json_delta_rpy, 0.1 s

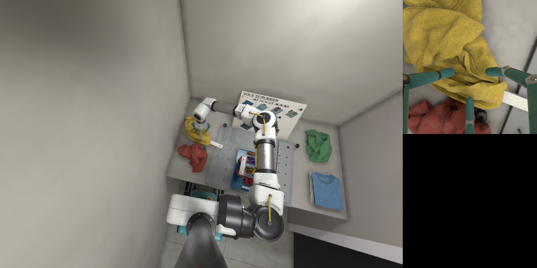R 515 90 837, 0 0 -100, -40 -92 0, 62, tips 0 -37 199, 33 19 199, -33 19 199. Base. Camera 47 6 1913, 40 7 -92, 16 -99 0

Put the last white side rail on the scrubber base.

{"arm": {"position": {"x": 0.0, "y": -0.7, "z": -6.2}}}
